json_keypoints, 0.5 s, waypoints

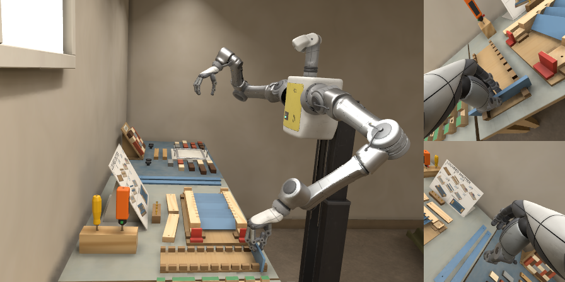R 503 -322 1366, 0 0 -100, 98 21 0, 62, tips 12 12 134, 25 90 136, 6 89 136, -11 90 131. L 398 536 897, 0 0 -100, -100 1 0, 6, tips 16 -38 135, 26 -60 136, 7 -60 136, -11 -43 71. Base. Camera 748 1664 1475, -14 -97 -18, -99 14 6
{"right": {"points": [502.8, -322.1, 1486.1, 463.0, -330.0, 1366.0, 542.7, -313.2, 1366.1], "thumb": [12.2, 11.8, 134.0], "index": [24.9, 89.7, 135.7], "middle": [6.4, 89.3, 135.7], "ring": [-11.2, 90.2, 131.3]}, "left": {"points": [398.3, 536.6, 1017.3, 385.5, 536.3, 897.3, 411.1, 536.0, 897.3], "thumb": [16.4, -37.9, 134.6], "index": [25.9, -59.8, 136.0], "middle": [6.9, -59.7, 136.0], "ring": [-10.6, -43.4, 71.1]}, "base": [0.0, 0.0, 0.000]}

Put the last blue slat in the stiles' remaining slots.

{"right": {"points": [502.7, -322.6, 1486.0, 462.7, -330.5, 1366.0, 542.7, -313.6, 1366.1], "thumb": [11.9, 11.9, 134.0], "index": [24.9, 89.6, 135.7], "ring": [-11.2, 90.1, 131.2]}, "left": {"points": [400.8, 523.4, 1071.5, 390.3, 523.8, 951.5, 410.3, 523.6, 951.5], "thumb": [17.5, -51.4, 129.5], "index": [24.7, -54.0, 132.9], "middle": [5.9, -54.2, 132.0], "ring": [-10.6, -43.4, 66.8]}, "base": [-0.5, -0.3, 0.000]}
